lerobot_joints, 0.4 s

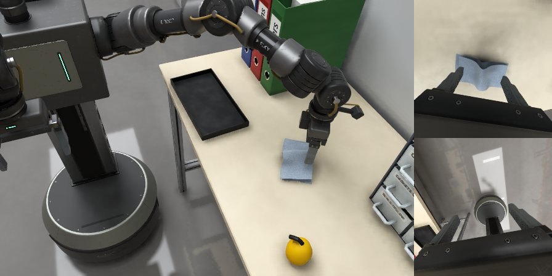R joints 149 -12 -136 78 -38 68 -172, 506 14 250, 0 0 -100, 0 -100 0, 110. L joints -54 142 -1 53 -44 59 -17, 553 661 70, 1 0 -100, 82 -57 0, 85. Torso joints 590. Camera 1011 196 769, -62 22 -75, 34 94 0
{"right_j1.pos": 149.3, "right_j2.pos": -11.5, "right_j3.pos": -135.5, "right_j4.pos": 78.2, "right_j5.pos": -38.1, "right_j6.pos": 67.6, "right_j7.pos": -171.9, "right_grip.pos": 100, "left_j1.pos": -53.8, "left_j2.pos": 142.0, "left_j3.pos": -0.5, "left_j4.pos": 52.9, "left_j5.pos": -43.8, "left_j6.pos": 59.0, "left_j7.pos": -16.8, "left_grip.pos": 77, "t1.pos": 590.2}

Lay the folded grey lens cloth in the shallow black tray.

{"right_j1.pos": 149.3, "right_j2.pos": -11.6, "right_j3.pos": -135.6, "right_j4.pos": 78.1, "right_j5.pos": -38.1, "right_j6.pos": 67.6, "right_j7.pos": -171.9, "right_grip.pos": 100, "left_j1.pos": -47.1, "left_j2.pos": 143.1, "left_j3.pos": -0.9, "left_j4.pos": 60.4, "left_j5.pos": -47.2, "left_j6.pos": 56.7, "left_j7.pos": -16.2, "left_grip.pos": 77, "t1.pos": 590.1}
